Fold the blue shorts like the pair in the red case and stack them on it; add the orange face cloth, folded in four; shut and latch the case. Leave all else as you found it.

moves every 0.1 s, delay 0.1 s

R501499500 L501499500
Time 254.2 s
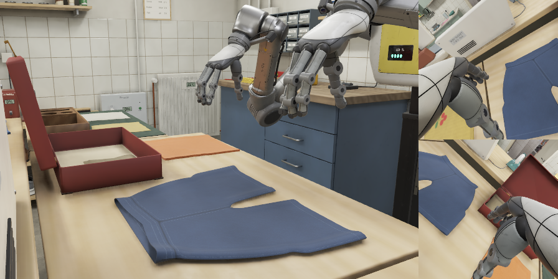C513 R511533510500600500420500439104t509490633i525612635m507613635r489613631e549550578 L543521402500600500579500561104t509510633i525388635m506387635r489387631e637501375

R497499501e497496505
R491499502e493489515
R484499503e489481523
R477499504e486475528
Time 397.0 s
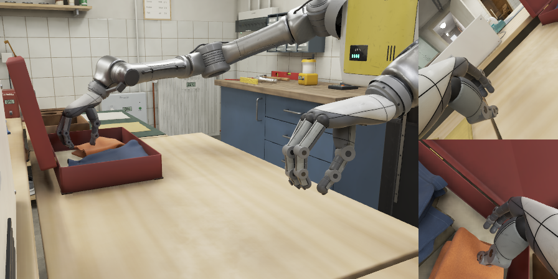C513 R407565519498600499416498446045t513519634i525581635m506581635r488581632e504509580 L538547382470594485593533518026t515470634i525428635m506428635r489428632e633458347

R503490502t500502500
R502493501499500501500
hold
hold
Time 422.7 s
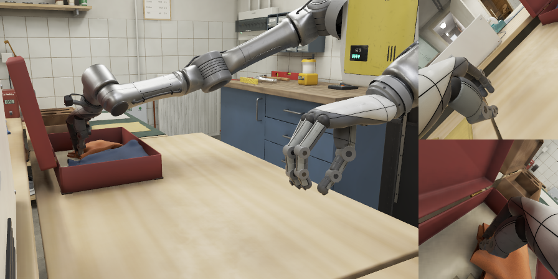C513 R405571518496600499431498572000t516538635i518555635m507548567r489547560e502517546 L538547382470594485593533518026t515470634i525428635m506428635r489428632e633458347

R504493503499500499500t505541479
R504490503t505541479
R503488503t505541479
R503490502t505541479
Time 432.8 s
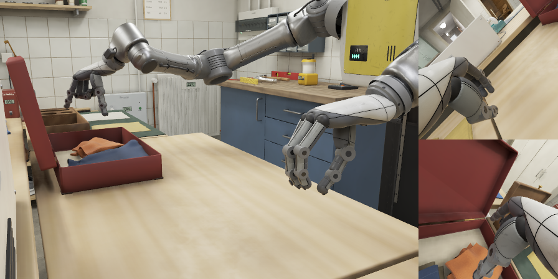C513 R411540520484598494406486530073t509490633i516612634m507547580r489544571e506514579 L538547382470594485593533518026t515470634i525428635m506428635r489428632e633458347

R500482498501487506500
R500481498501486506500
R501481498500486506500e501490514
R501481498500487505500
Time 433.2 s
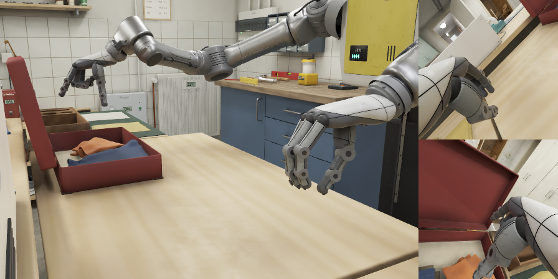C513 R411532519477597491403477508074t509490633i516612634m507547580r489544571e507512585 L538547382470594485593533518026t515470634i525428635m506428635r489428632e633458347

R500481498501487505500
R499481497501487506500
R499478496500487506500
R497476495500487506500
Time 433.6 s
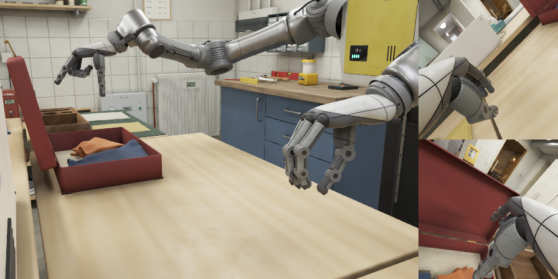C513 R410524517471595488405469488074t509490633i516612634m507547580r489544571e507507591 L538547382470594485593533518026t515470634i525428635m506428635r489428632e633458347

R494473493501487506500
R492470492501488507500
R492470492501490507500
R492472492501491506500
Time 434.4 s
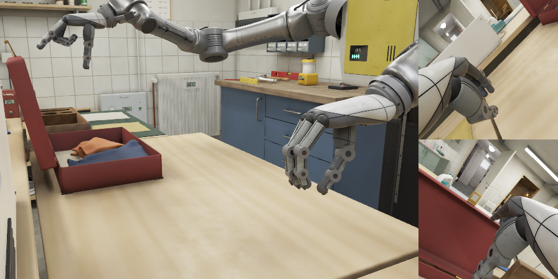C513 R404503510460590480420455461074t509490633i516612634m507547580r489544571e504497591 L538547382470594485593533518026t515470634i525428635m506428635r489428632e633458347

hold
hold
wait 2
Ri502500500m499500507r500499503
Ri505500500m498508529r500497518
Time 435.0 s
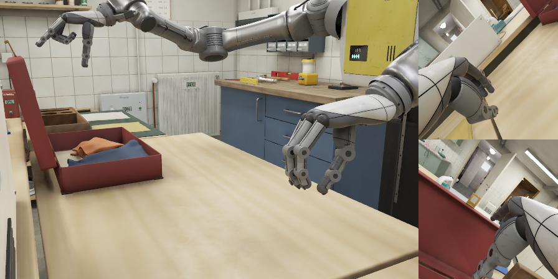C513 R403502510460589480420455460074t509490633i516612634m507547580r489544571e504496591 L538547382470594485593533518026t515470634i525428635m506428635r489428632e633458347

Ri507500500m498535548r498518548
Ri506501500m500558544r496554555
Rm500554523r498568537
Rm502529504r502550510
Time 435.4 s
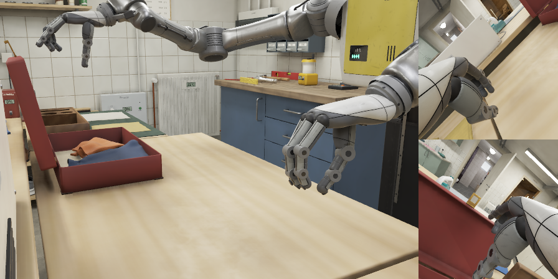C513 R403502510460589480420455460090t509490633i523612634m504580630r487562621e504496591 L538547382470594485593533518026t515470634i525428635m506428635r489428632e633458347

Rm501513500r503519499
Rr501507498
hold
R500499499t501506501i500493501m500494500r500497500
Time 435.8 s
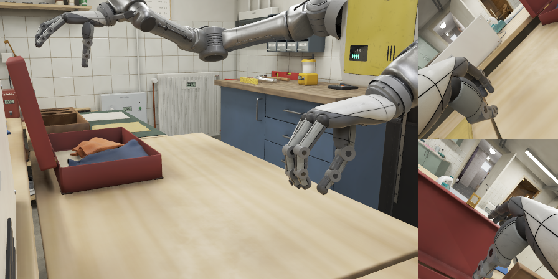C513 R403502510460589480420455460104t509490633i524613634m506613636r489612631e504496591 L538547382470594485593533518026t515470634i525428635m506428635r489428632e633458347

R496498498t501509501i500489501m500490500r500492500
R492497496t502511501i500488501m500489500r500489500
R488497494t502510500i500490500m500490500r500490500
R486497493499500500500t502510500i500490500m500490500r500490500
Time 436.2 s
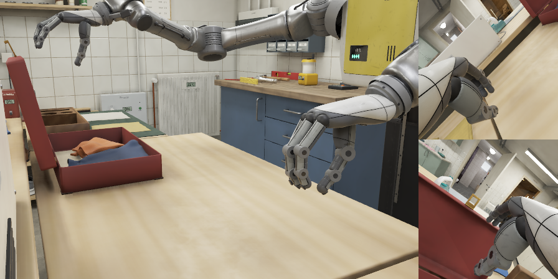C513 R400501509460589480420455460084t510500634i524600636m506602636r488603631e503496588 L538547382470594485593533518026t515470634i525428635m506428635r489428632e633458347

R484496493t502509500i500490500m500489500r500490500
R484496492t502510500i500489500m500489500r500489500e491492480
R484495492t501509500i500495500m500495500r500495500
R484496492t500503500i500496500m500495500r500495500
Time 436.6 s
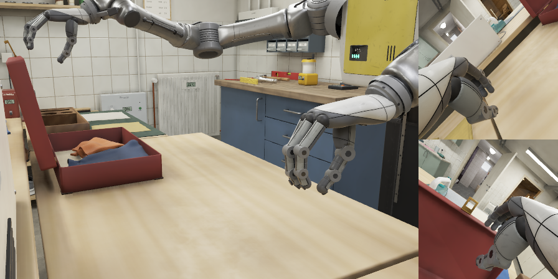C513 R393500505460589479420455460058t512513634i524587636m506588636r489589631e499493581 L538547382470594485593533518026t515470634i525428635m506428635r489428632e633458347

R483498492t500503500r500497500
R483499492t500505499i500495499m500497499r500497500
R483500492t500500499i501499500m500499500r500499500
R484501492t500499500r500499500
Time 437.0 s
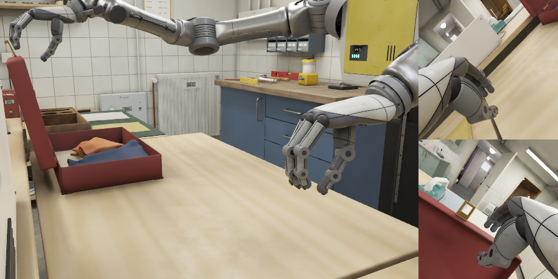C513 R385500501460589479420455460049t513518634i524583635m506584635r489586631e496490572 L538547382470594485593533518026t515470634i525428635m506428635r489428632e633458347

R485500492t500499500
R487504494i500501500
R492510496
R496515499
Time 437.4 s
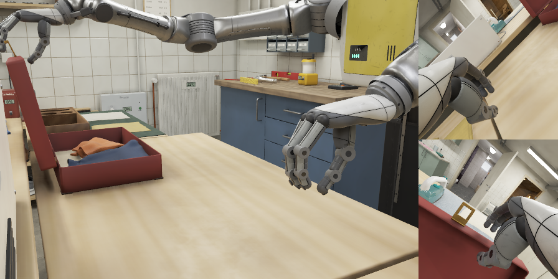C513 R378502498460589479420455460051t513517634i525584636m506584636r489585631e494488562 L538547382470594485593533518026t515470634i525428635m506428635r489428632e633458347

R499518500
R501518501
R501516501
R501513501
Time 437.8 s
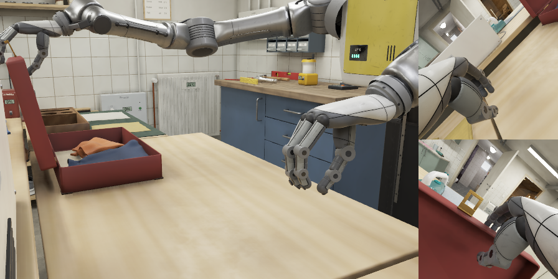C513 R377510498460589479420455460051t513517634i525585635m506584636r489585631e494491560 L538547382470594485593533518026t515470634i525428635m506428635r489428632e633458347

R501509500
R502505500
hold
hold
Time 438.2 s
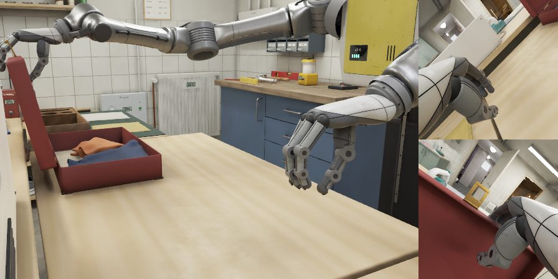C513 R377514497460589479420455460051t513517634i525585635m506584636r489585631e495494560 L538547382470594485593533518026t515470634i525428635m506428635r489428632e633458347

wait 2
R504499503
R508497506
R511496507
R512495507
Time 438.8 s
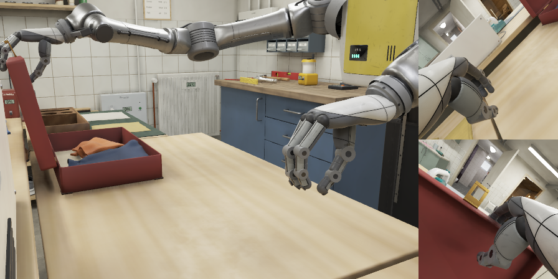C513 R379513498460589479420455460052t513517634i525585635m506584636r489585631e495495562 L538547382470594485593533518026t515470634i525428635m506428635r489428632e633458347

R514494508
R518494509
R520493510i499499500e505502522
R522494511e506502523
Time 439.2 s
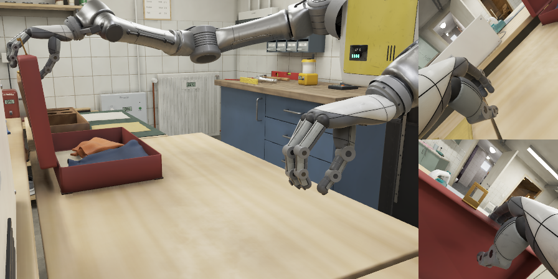C513 R383511501459589480420454460052t513517634i525585635m506584636r489585631e497497570 L538547382470594485593533518026t515470634i525428635m506428635r489428632e633458347

R522495511e507503522
R522496511i500499500
R522498511500500500500
R522500511500500501500
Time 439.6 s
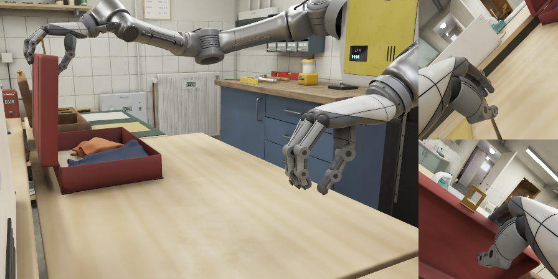C513 R393509506459589479420454460051t513517634i524584635m506584636r489585631e500498581 L538547382470594485593533518026t515470634i525428635m506428635r489428632e633459347

R522501511499499501500
R522502511499499501500
R523504511499500502500
R523506512499500502500
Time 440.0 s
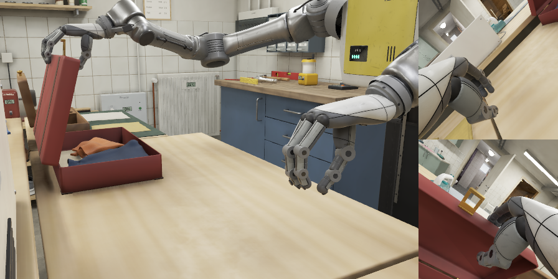C513 R401509510458588479421453460051t513517634i524584635m506584636r489585631e505502591 L538547382470594485593533518026t515470634i525428635m506428635r489428632e633459347

R523507512498499502500
R523508511498500502500
R522511511498500503500
R521513510498500504500
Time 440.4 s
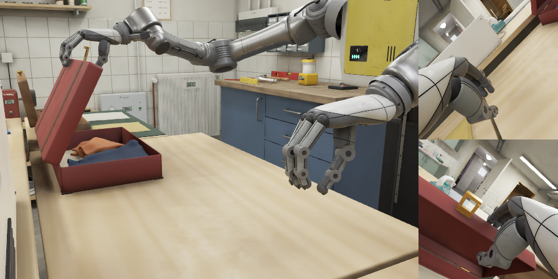C513 R412513516454586477423448462051t513517634i524584635m506584636r489585631e512507600 L538547382470594485593533518026t515470634i525428635m506428635r489428632e633459347

R520514510498500505500
R520515510498500505500
R520516510498499505500t500500501
R518516509497499505500e521521508
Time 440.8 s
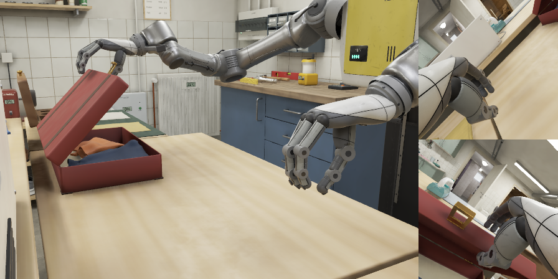C513 R421519520448581474427442464051t513517634i524584635m506584636r489585631e521517606 L538547382470594485593533518026t515470634i525428635m506428635r489428632e633459347

R517517508497500504500
R515518507498500504500t500501500
R513518506498500504500t500502500
R512517506498500504500
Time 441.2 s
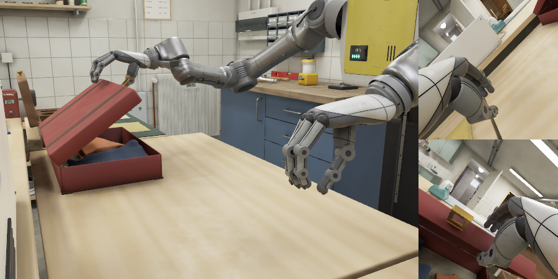C513 R428526523443577471432436465052t513516635i524584635m506584636r489585631e531526610 L538547382470594485593533518026t515470634i525428635m506428635r489428632e633459347

R511515505498500503500
R509514504499500503500t500502499
R507512503499500502500
R506509503499500502500
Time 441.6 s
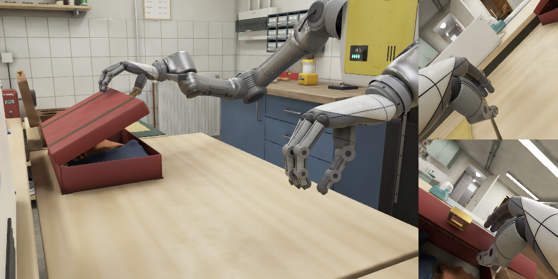C513 R432533525439573469435432467051t513517634i524584635m506584636r489585631e540536609 L538547382470594485593533518026t515470634i525428635m506428635r489428632e633458347

hold
hold
R501499500t500501500
hold
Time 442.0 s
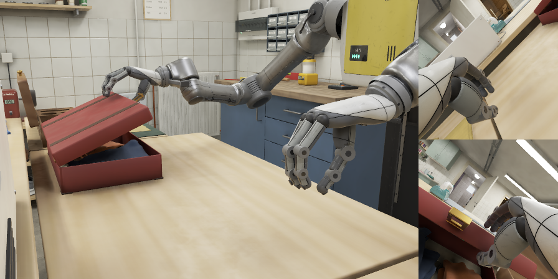C513 R433536526438571468436430468051t513517634i524584635m506584636r489585631e543539608 L538547382470594485593533518026t515470634i525428635m506428635r489428632e633459347

hold
R502501500
R503504501499500501500
R505508502
R506511502499500501500
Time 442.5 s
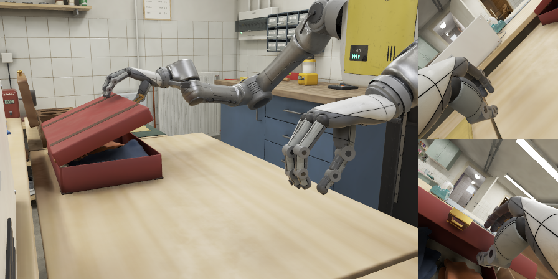C513 R433537526437571468437430468051t513517634i524584635m506584636r489585631e544541607 L538547382470594485593533518026t515470634i525428635m506428635r489428632e633459347

R505513502499500502500
R505514503
R505515502499500502500
R504514502
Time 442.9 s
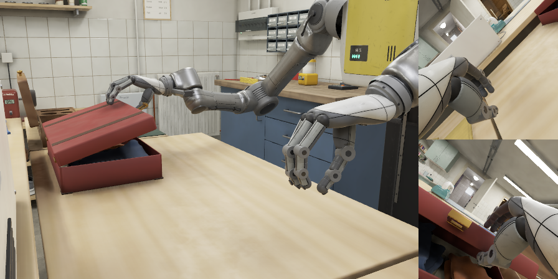C513 R435542527436569467438428469051t513517634i524584635m506584636r489585631e549546605 L538547382470594485593533518026t515470634i525428635m506428635r489428632e633459347

R504514502499501502500t500501501
R504512502
R503510501500500501500
R502509501
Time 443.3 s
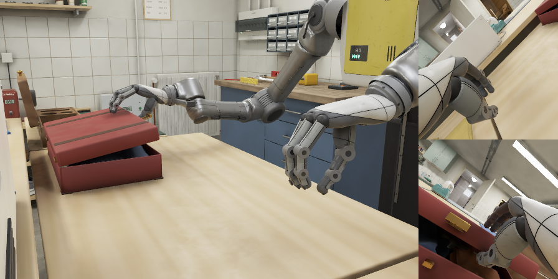C513 R437548528434567467440426470052t513516635i524584635m506584636r489585631e555552601 L538547382470594485593533518026t515470634i525428635m506428635r489428632e633459347

R503506502
R504503502t500503499
R505501502
R505500502
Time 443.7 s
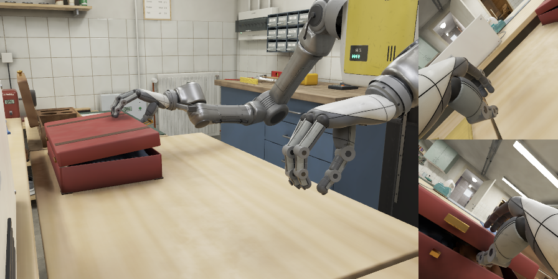C513 R438552528434567467440426470052t513517635i524584635m506584636r489585631e557554600 L538547382470594485593533518026t515470634i525428635m506428635r489428632e633459347

R504500502
R504501502
R504502502
R504502502t500501500
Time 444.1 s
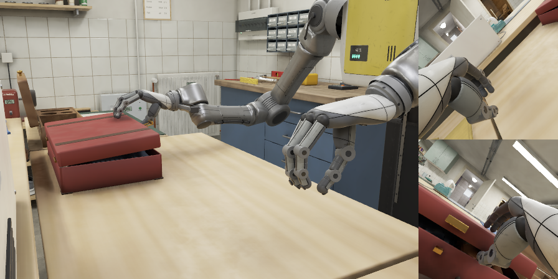C513 R439552529434567467440426470050t513518634i524584635m506584636r489585631e559554600 L538547382470594485593533518026t515470634i525428635m506428635r489428632e633459347

R503502502
R502502502t500498500
R502502502
R503501502t500498500
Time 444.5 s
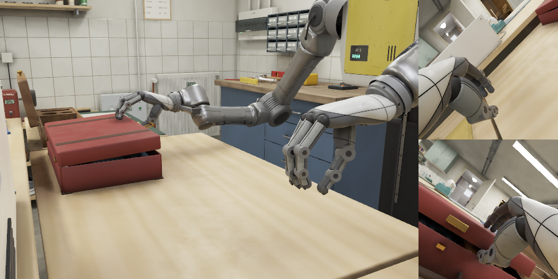C513 R440553529434567467440426470048t514521634i524584635m506584636r489585631e560555600 L538547382470594485593533518026t515470634i525428635m506428635r489428632e633459347

R504500502
R504499502
hold
hold
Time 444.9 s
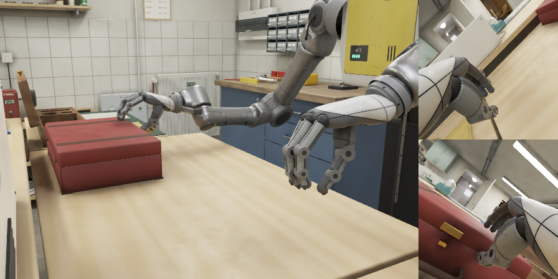C513 R441554530434567467440426470051t513517634i524584635m506584636r489585631e561555601 L538547382470594485593533518026t515470634i525428635m506428635r489428632e633459347

hold
hold
R502495500t500498500i500502500m500502500r500502500
R504490499t499495500i500505500m500505500r500505500
R506485499t499492500i500509500m500508500r500508500
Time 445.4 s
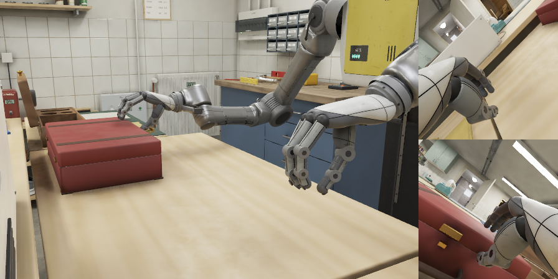C513 R442553530434567467440426470053t513516634i524585635m506586636r489586631e561555601 L538547382470594485593533518026t515470634i525428635m506428635r489428632e633459347

R506481499t498490500i500510500m500510500r500510500e494491510
R507478498t498489500i500511500m500511500r500511500e493489511
R507478496t499492500i500508500m500509500r500508500e493490509
R509482492t499495500e493495504
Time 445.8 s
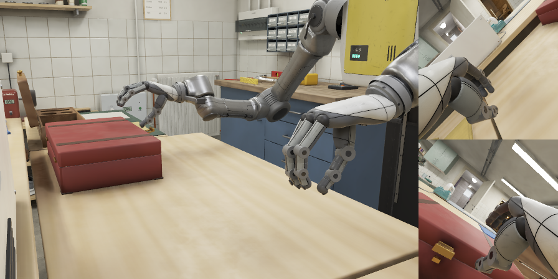C513 R444545529434567467440426470078t511504634i524598636m506598636r489599631e560551605 L538547382470594485593533518026t515470634i525428635m506428635r489428632e633458347

R510486487r500502500e494499499
R510490483e495503493
R510494481e496506489
R509499481e498508487
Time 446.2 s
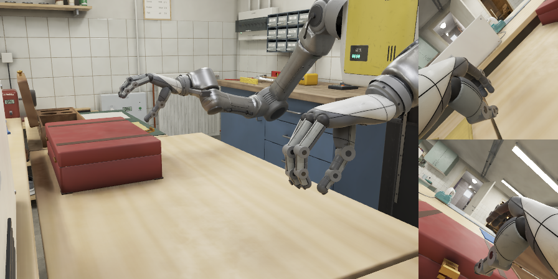C513 R448540524434567467440426470085t510500634i525601636m506602636r489602631e557550605 L538547382470594485593533518026t515470634i525428635m506428635r489428632e633458347

R508502484e500508487
R506503488e501506490
R504502492e500505493
R502500496e499503496
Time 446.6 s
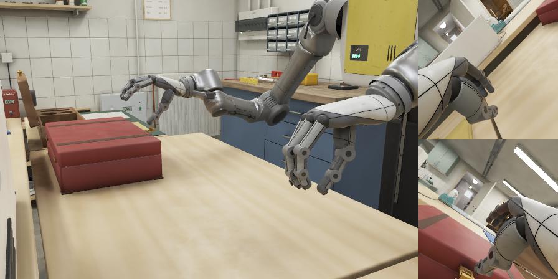C513 R451541516434567467440426470085t510500634i525601636m506602636r489602631e558554600 L538547382470594485593533518026t515470634i525428635m506428635r489428632e633458347

Re499501499
R501499501
hold
hold
R502501501
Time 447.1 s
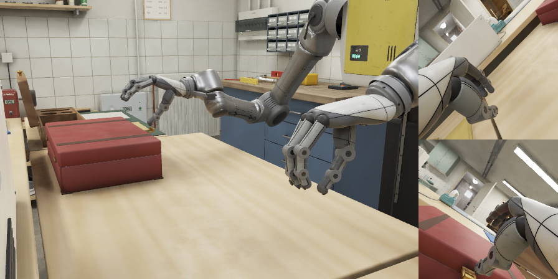C513 R451541515434567467440426470085t510500634i525601636m506602636r489602631e558554599 L538547382470594485593533518026t515470634i525428635m506428635r489428632e633459347

R504503501499500501500
R504504501
R503505501
R502505501
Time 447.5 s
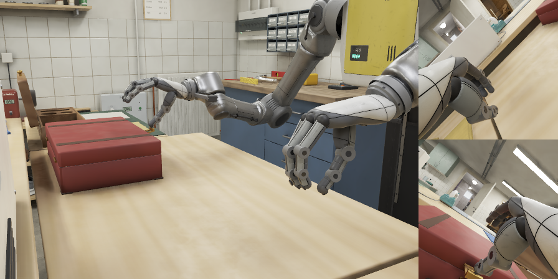C513 R452542516433566466441425470085t510500634i525601636m506602636r489602631e560556598 L538547382470594485593533518026t515470634i525428635m506428635r489428632e633459347

R502505502
R503504502
R503504501
R502505501
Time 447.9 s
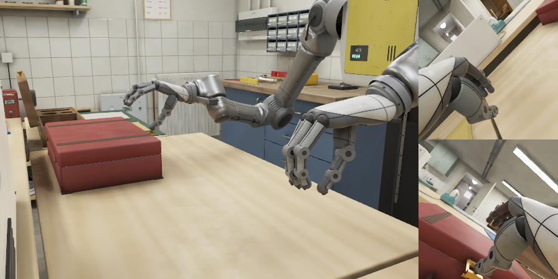C513 R453545516433566466441425470084t510501634i525601636m506602636r489602631e562557598 L538547382470594485593533518026t515470634i525428635m506428635r489428632e633459347

R502505501
R501505501
R501505501
R501505501
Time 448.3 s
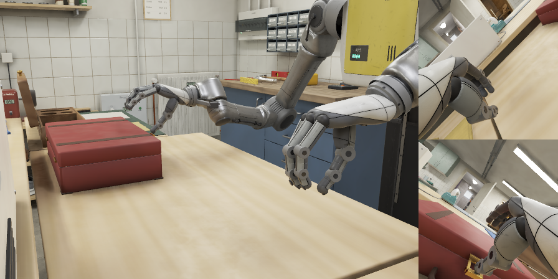C513 R453547516433566466441425470084t510501634i525601636m506602636r489602631e564558597 L538547382470594485593533518026t515470634i525428635m506428635r489428632e633459347

R501505501
R500505500
R499505500
R499505500
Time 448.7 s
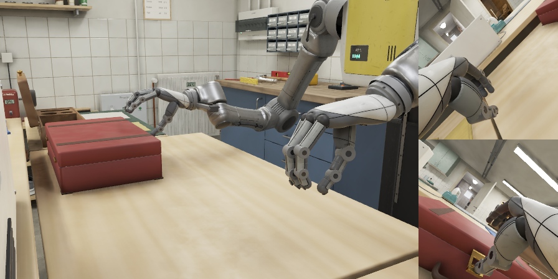C513 R453550516433566466441425470084t510501634i525601636m506602636r489602631e565559596 L538547382470594485593533518026t515470634i525428635m506428635r489428632e633459347

R499505500
R499504500
R499504500
R498504500
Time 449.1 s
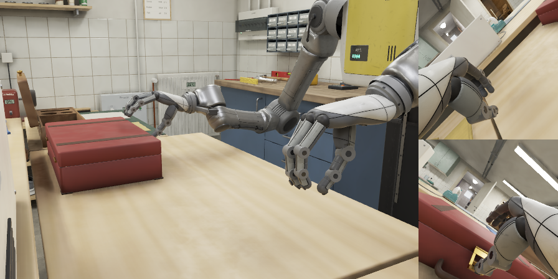C513 R453552516433566466441425470084t510501634i525601636m506602636r489602631e566560594 L538547382470594485593533518026t515470634i525428635m506428635r489428632e633459347

R498504499
R498504499
R497504499
R497503499
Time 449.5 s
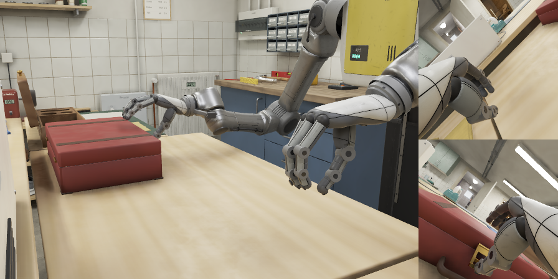C513 R451554515433566466441425470084t510501634i525601636m506602636r489602631e566561592 L538547382470594485593533518026t515470634i525428635m506428635r489428632e633459347

R497503499
R497503499
R496503499
R496503499
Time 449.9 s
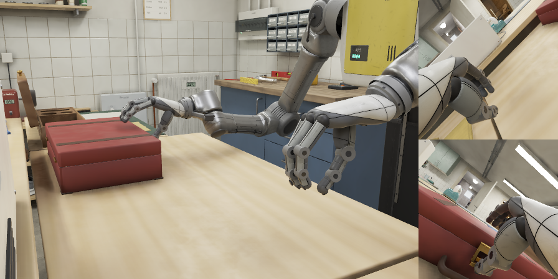C513 R450556514433566466441425470084t510501634i525601636m506602636r489602631e565562591 L538547382470594485593533518026t515470634i525428635m506428635r489428632e633459347

R496502498
R497501498
R498500499
R498500500
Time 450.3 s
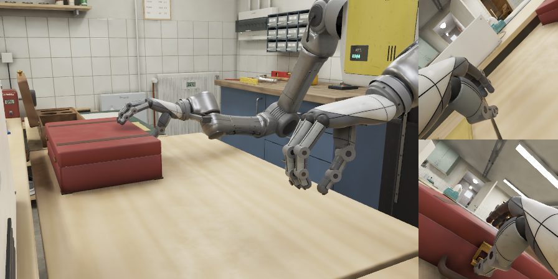C513 R448557513433566466441425470086t510499634i525601636m506602636r489602631e564562589 L538547382470594485593533518026t515470634i525428635m506428635r489428632e633459347

R498500500t500502500
R498500500
R497500499t501504500
hold
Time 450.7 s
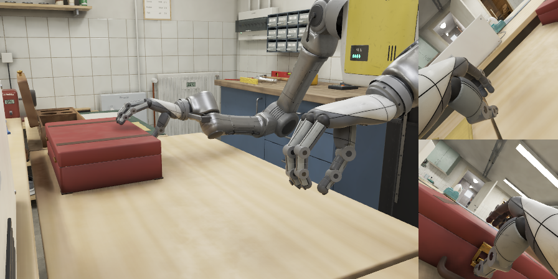C513 R448557513434567466440425470088t510497633i525601636m506602636r489602631e563562589 L538547382470594485593533518026t515470634i525428635m506428635r489428632e633459347

Rt501506501
hold
Rt501505501
hold
R501498501t500502501i500504500m500504500r500504500 L501499501t499504500i500496500m500496500r500496500
R505496503t499497501i500508500m500507500r500507500 L502498501t499508500i500492500m500493500r500492500
